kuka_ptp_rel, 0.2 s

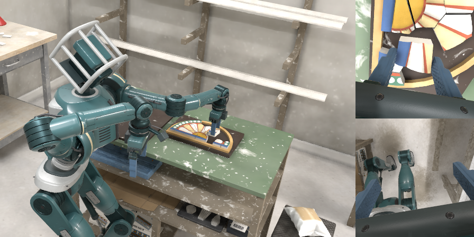R joints -9 128 38 118 -45 91 -136, 322 -265 1137, 0 0 -100, 0 -100 0, 110. L joints 92 -13 96 72 87 85 107, 527 425 902, 0 0 -100, 24 97 0, 52. Torso joints 352. Base. Camera 606 -1356 1965, -13 86 -50, 98 20 8

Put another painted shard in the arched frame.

L: PTP_REL {A1 -0.20, A2 0.11, A3 -0.13, A4 -1.00, A5 -0.24, A6 0.02, A7 0.69}
L: GRIP(43.2)
